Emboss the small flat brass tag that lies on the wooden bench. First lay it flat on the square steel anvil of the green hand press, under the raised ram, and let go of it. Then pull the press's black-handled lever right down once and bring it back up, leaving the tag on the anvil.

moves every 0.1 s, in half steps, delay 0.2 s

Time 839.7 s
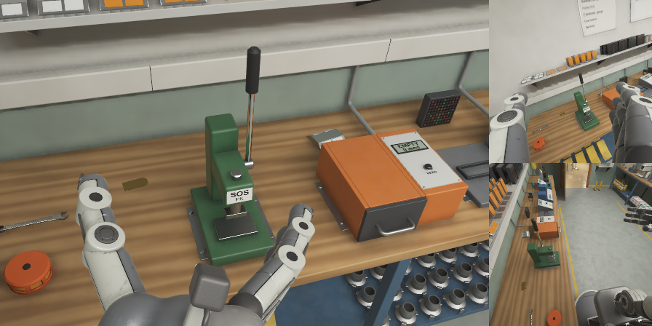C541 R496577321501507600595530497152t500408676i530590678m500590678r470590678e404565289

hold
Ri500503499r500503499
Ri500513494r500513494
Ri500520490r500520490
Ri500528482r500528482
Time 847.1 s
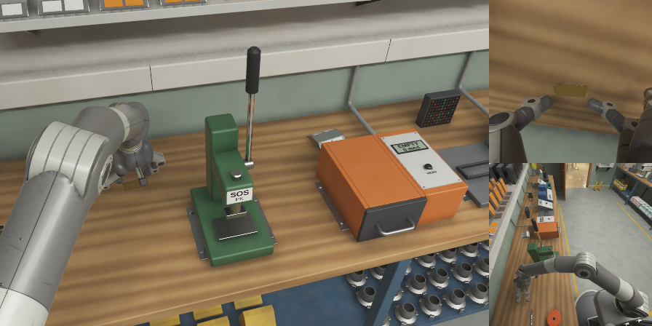C541 R435723489488593534409503459060t500457668i530625657m500541670r470625657e445612377

R499514502
R500512500
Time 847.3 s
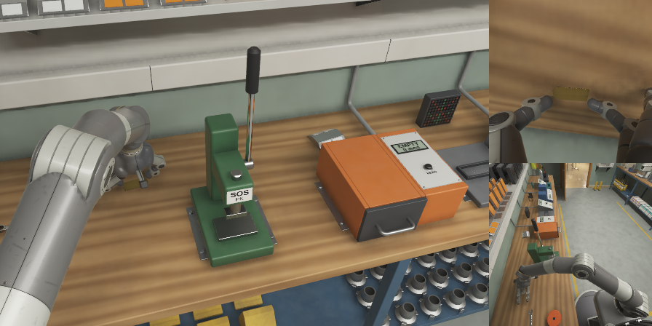C541 R434725490488593534409503459060t500457668i530625657m500541670r470625657e445614379

R501510498
R501512498498500499500
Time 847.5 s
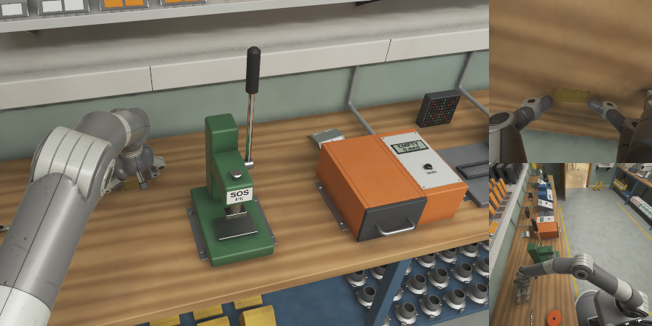C541 R434727491488593535409503459060t500457668i530625657m500540669r470625657e445615380

R501512498t500502497m500499498
R501514498
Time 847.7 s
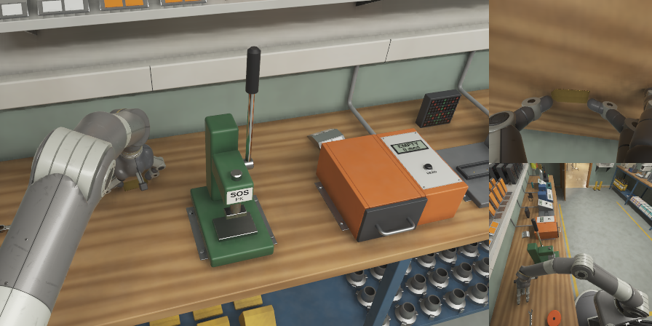C541 R434727491488593535409503459060t500457668i530625657m500540669r470625657e445616380

Rt500504495m500497496
R501512498t500503499i500499501m500496500r500499501
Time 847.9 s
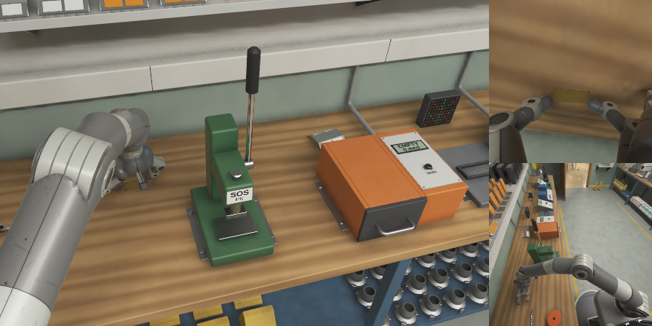C541 R434727491488593534409503459060t500457667i530625657m500540668r470625657e445616380

Rt500504499i500495505m500494500r500495505
Rt500503500i500493506r500493506
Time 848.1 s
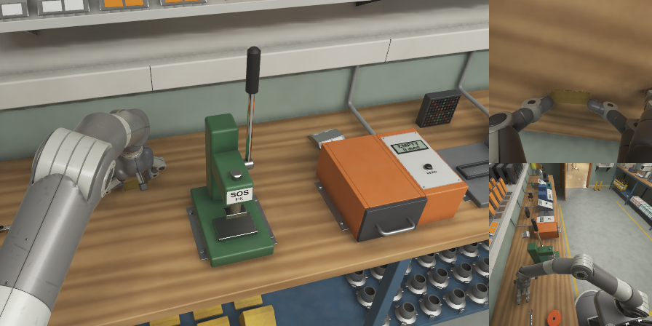C541 R434728491488593534409503459056t500459664i530625656m500538666r470625657e445616380

R501510498i500493506r500493506
Rt500503499i500493506m500496499r500492506
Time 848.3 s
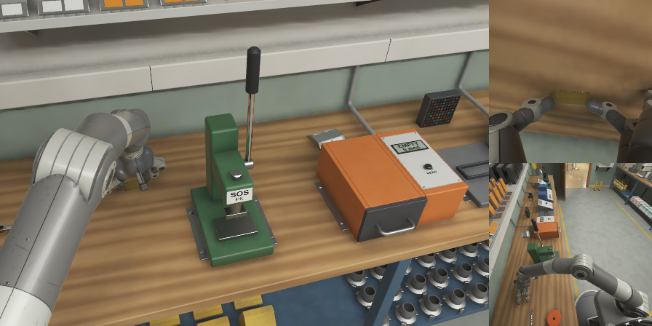C541 R434728491488593534409503459053t500461664i530625657m500537666r470623659e445617380

Ri500493506r500492506
Rr500492506
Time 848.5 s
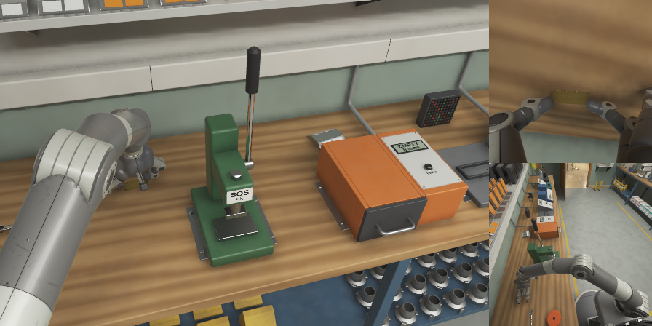C541 R434728491487593534409502459054t500460664i530624658m500537666r470618663e446617380

Rr500492505
Rr500494504
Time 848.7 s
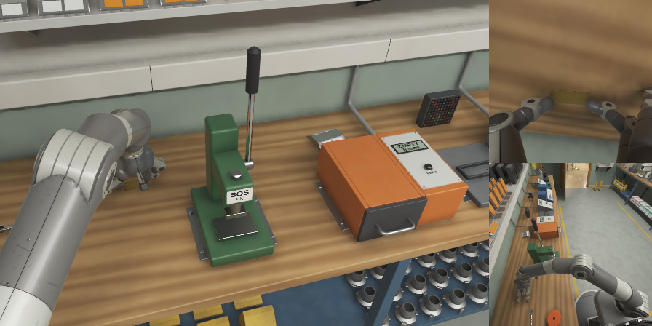C541 R434728491487593534409502459054t500460664i530624658m500537666r470613666e446617380

hold
R501508498r500495503
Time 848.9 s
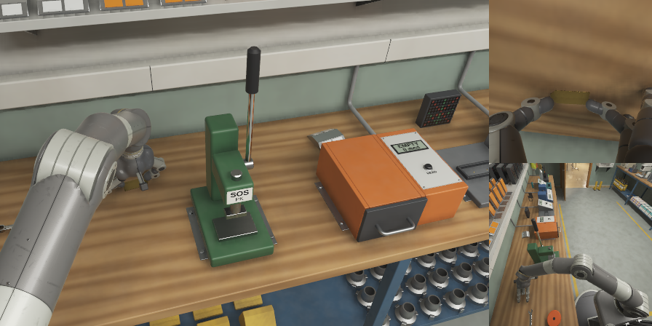C541 R434728491487593534409502459054t500460664i530624658m500537666r470608670e446617380

R502494496r500497502
R504478493
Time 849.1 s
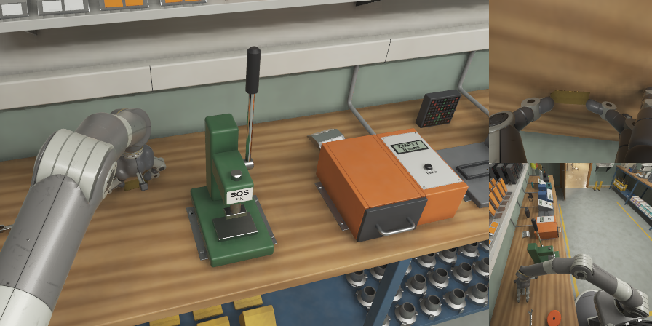C541 R434728491487593533409502459054t500460664i530624658m500537666r470606671e446617380

R506460488504500496500i500492506r500499500
R507446477504500496500i500492506
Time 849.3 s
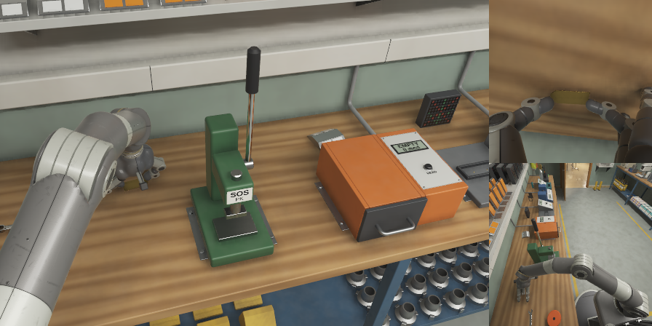C541 R434727490487593533409502459054t500460664i530621661m500537666r470604672e446616380

R511438452505502494500i500492506
R517438430508504493500i500492505r500497501
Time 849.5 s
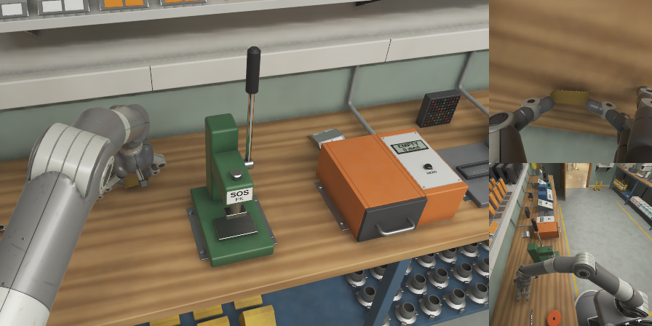C541 R435722488489593535409504459054t500460664i530616664m500537666r470603673e446613378

R528448413509504496500i500492505
R537464404506504496500
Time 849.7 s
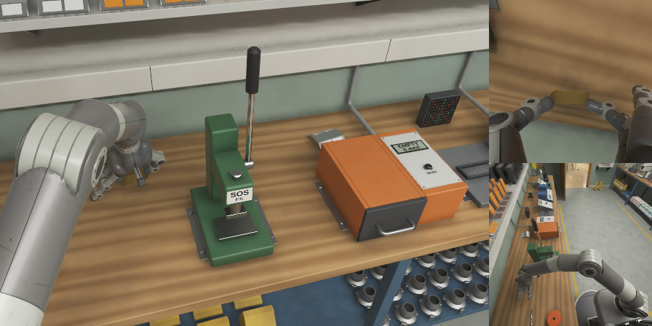C541 R437715483491592537408508460054t500460664i530611668m500537666r470603672e445605373

R544482404504506500500i500494503
R544492404504504502500
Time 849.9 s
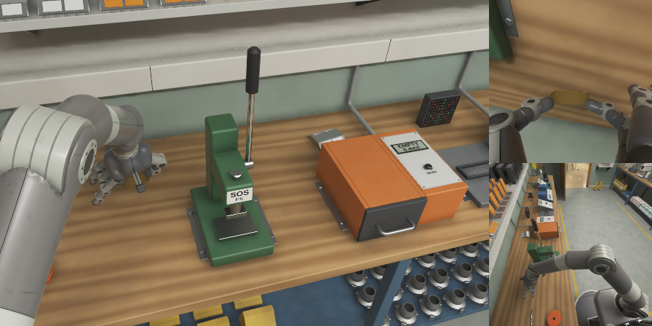C541 R440710473494591541408511462054t500460664i530607670m500537666r470600673e446594364

R549496404503504504500e526458430
R550496404503504504500i500498501
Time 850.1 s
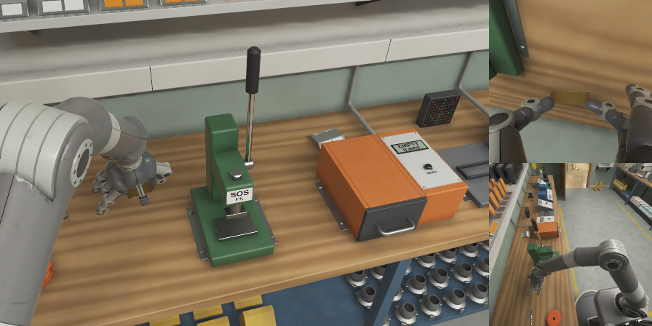C541 R445708462495590543407511465054t500460664i530603672m500537666r470600674e448587356

R550496411503504504500
R550496418503502504500
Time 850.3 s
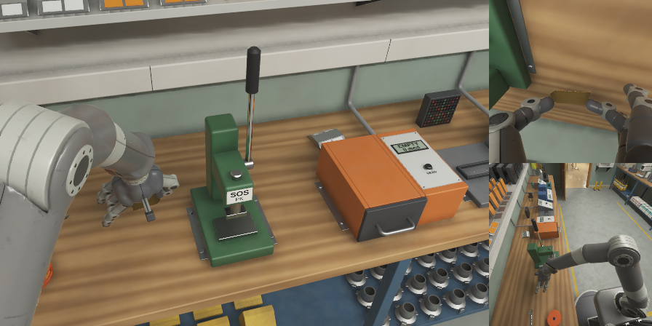C541 R451707452495589545406511466054t500460664i530601673m500537666r470600674e450582348

R554498429504502504500
R559500440504502504500
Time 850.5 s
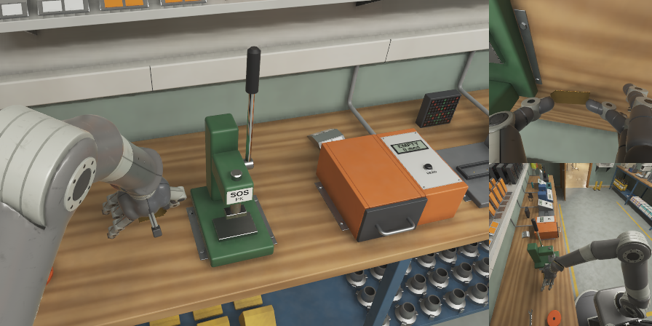C541 R456707442494588546406511468054t500460664i530601673m500537666r470600674e454579340

R562502448504502504500
R570504459506502505500e560512447
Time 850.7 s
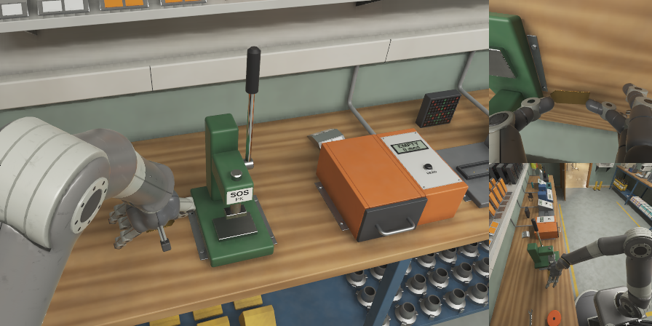C541 R462707434494587548405510469054t500460664i530600673m500537666r470600674e459577332

R578504465507502508500
R589506475507502508500
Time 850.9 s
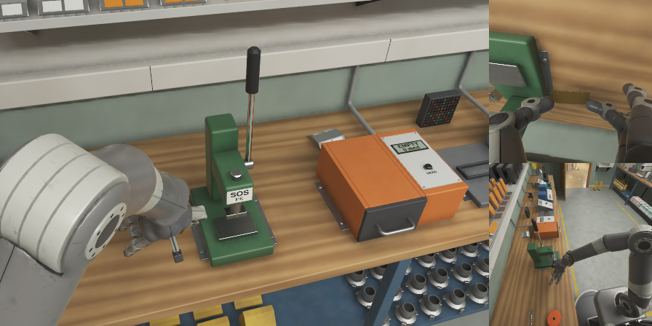C541 R469707429493586550405509470054t500460664i530600674m500537666r470600674e465578326

R599510485509502509500
R602512498510500512500e601570446
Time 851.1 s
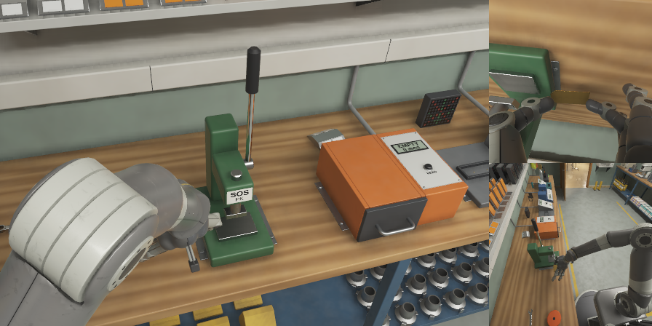C541 R478707426491585552405507471054t500460664i530600674m500537666r470600674e472580320

R599512508510500512500e598582449
R584510511507500508500e576572460
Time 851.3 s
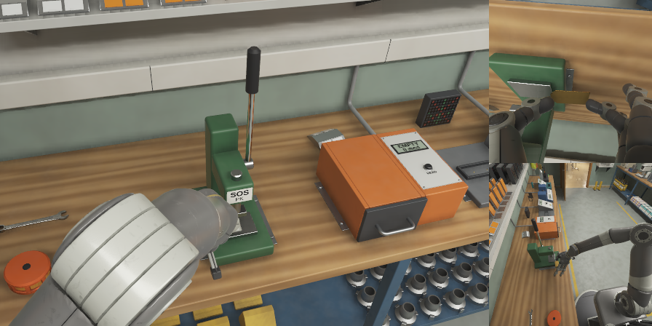C541 R489709425488583555404505472054t500460664i530600674m500537666r470600674e481585315

R556506508506502505500
R530504506
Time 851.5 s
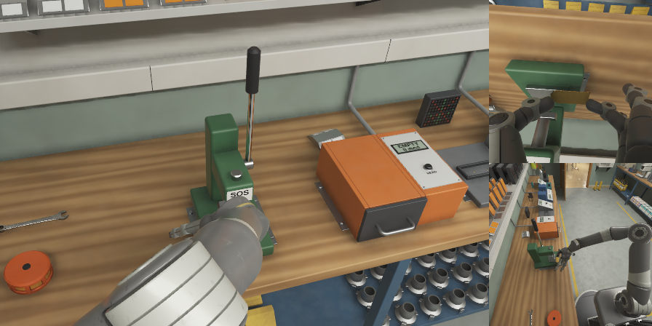C541 R500710426484580558404502471054t500460664i530600674m500537666r470600674e492594309

R511502501
hold
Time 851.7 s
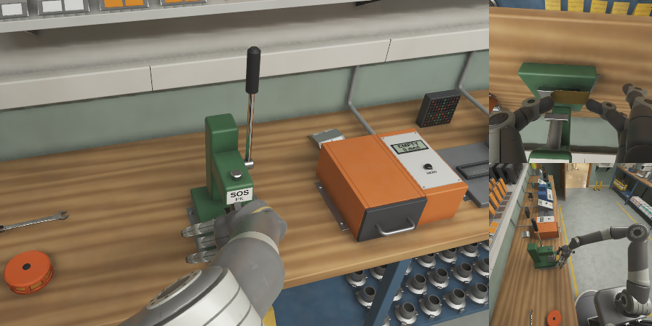C541 R505710427483579559404501472054t500460664i530600674m500537666r470600674e498600306

hold
R500500500
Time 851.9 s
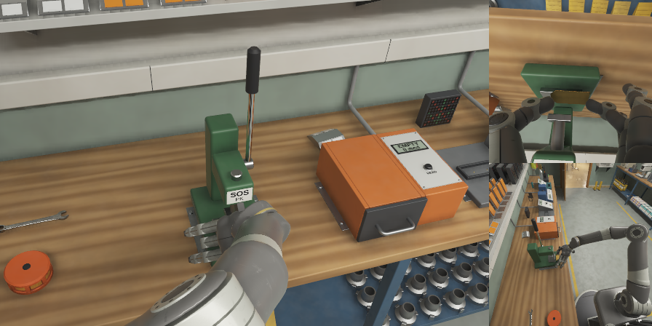C541 R505710427483579559404501472054t500460664i530600674m500537666r470600674e499601306

hold
R501502507502500501500
R503504521504500502500
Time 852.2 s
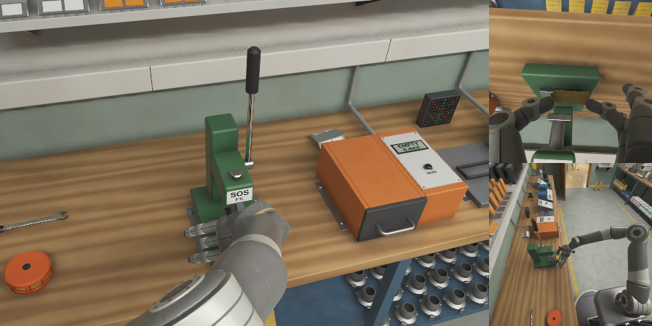C541 R505710427484579559404501472054t500460664i530600674m500537666r470600674e499601306

R504506536506500501500
R506508546508500502500
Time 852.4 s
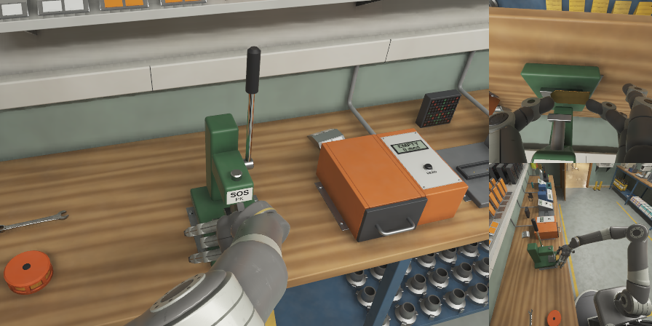C541 R505711428484579560404501472054t500460664i530600674m500537666r470600674e499601306

R505510547510500503500e529546514
R505512543510500503500e528548512
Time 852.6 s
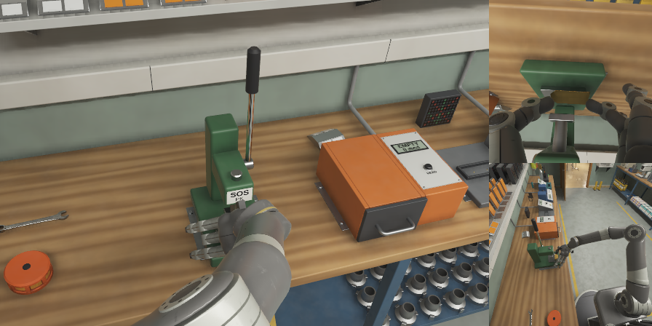C541 R506711431483577561404501472054t500460664i530600674m500537666r470600674e501604308

R501512534508500502500e519536512
R495512524
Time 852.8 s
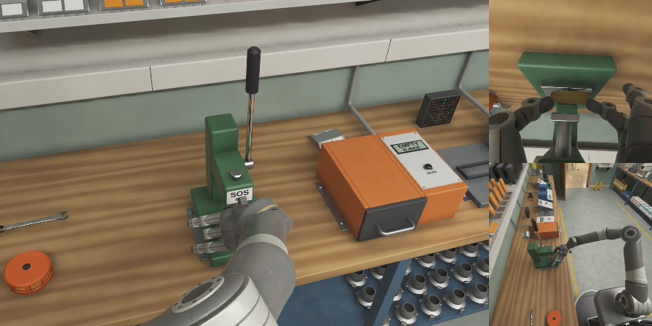C541 R506712437482575564404501472054t500460664i530600674m500537666r470600674e504609310

R495512513503500499500
R500512504
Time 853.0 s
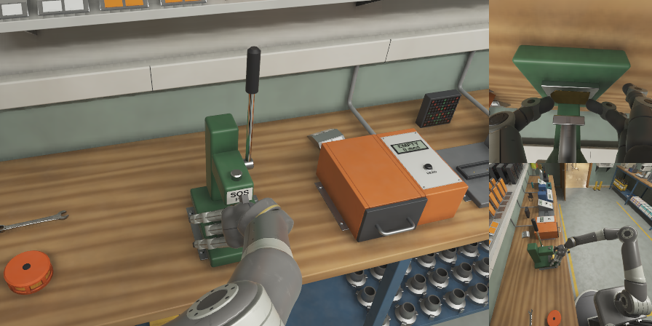C541 R507714441481573566404500472054t500460664i530600674m500537666r470600674e506613312

R500508500502502501500
hold
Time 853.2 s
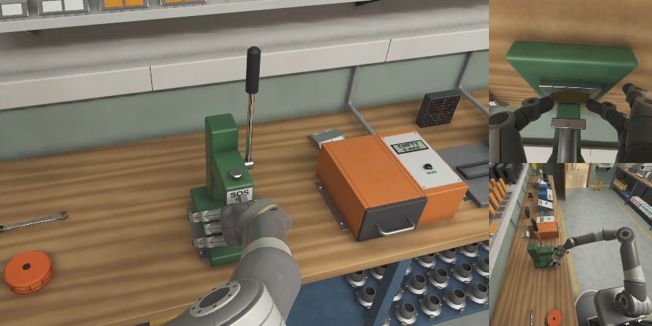C541 R506715443481572566404501472054t500460664i530600674m500537666r470600674e506614313

hold
R500502500t500503499
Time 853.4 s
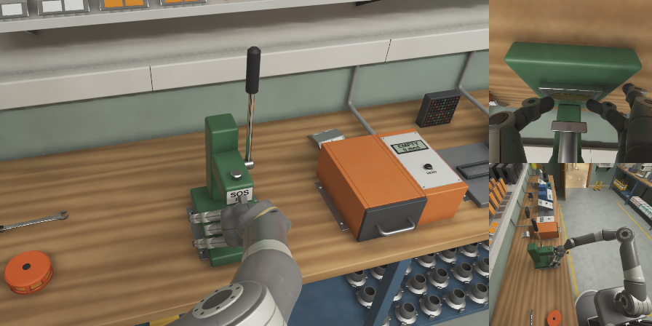C541 R506716443482572567404501472054t500460664i530600674m500537666r470600674e507615313

R500500500t500501500m500499500
R499496497t500499501m500501501
R501492494t500499503m500502504
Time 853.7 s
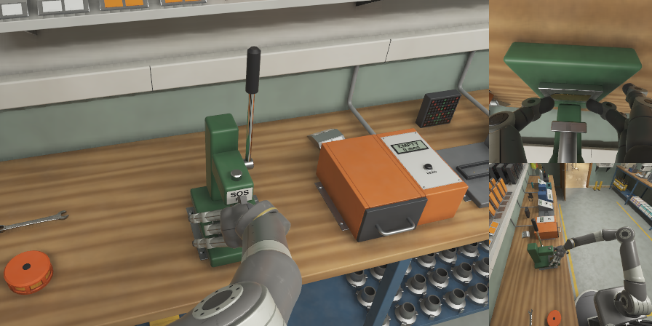C541 R506716443482572567404501473054t500460664i530600674m500537666r470600674e507615313

R502484487
R503476481t500498503i500511494m500502502r500511494
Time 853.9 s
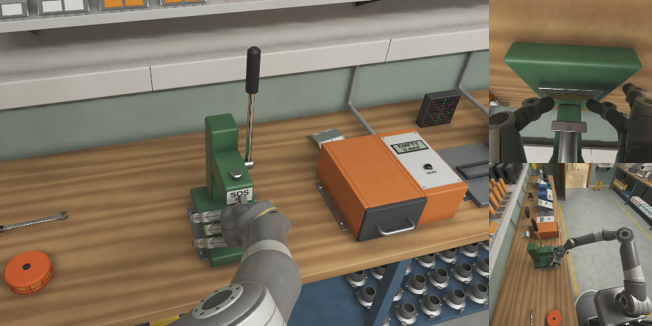C541 R506716443482572567404501473054t500460664i530600674m500538667r470600674e507615313

R502464470494500499500i500516490r500518489
R502454461490498497500i500516489r500519488
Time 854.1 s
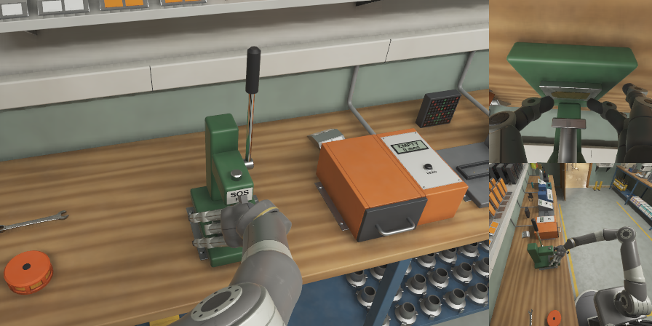C541 R506714442482572567404501473057t500459666i530600674m500540669r470600674e506614311

R498450459490498497500t500499500i500514489r500514490
R497456462490500497500i500510492r500508493
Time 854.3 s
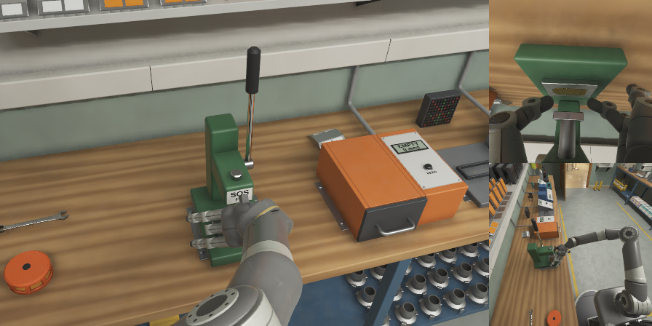C541 R507711438482573566404501473059t500458667i530609669m500540670r470609669e505610309

R497468471490500497500r500504496
R497478483i500504497r500503497
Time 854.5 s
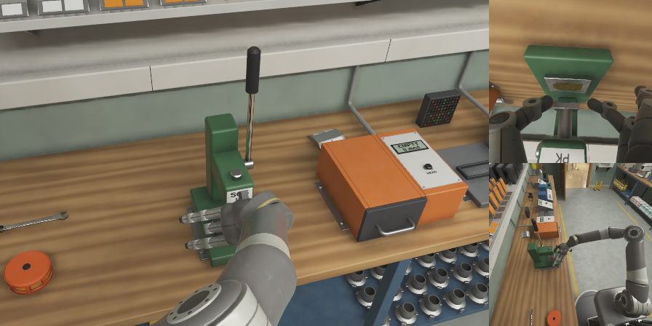C541 R507705434482575563404501472060t500457668i530617663m500540670r470620661e501604306

R500490491496500500500
hold
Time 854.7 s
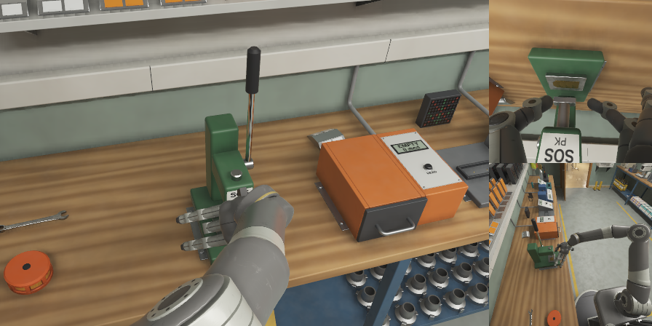C541 R506701430484578561404501472060t500457668i530623658m500540670r470622659e498599304

hold
R499498502
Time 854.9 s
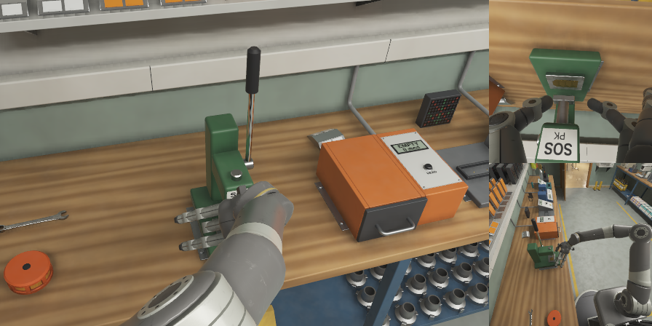C541 R506700429484579559404501472060t500457668i530625657m500540670r470624657e497598304

R500498500
hold
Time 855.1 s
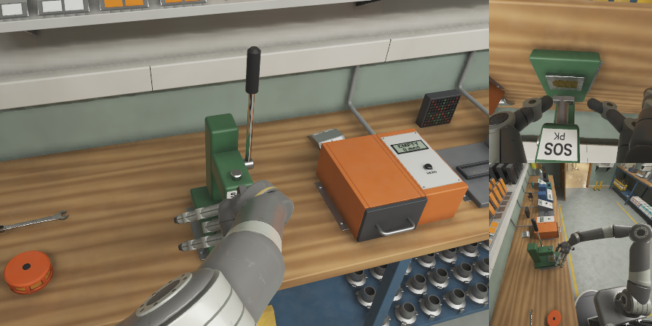C541 R506700429484579559404501472060t500457668i530625657m500540670r470624657e497598304

hold
hold
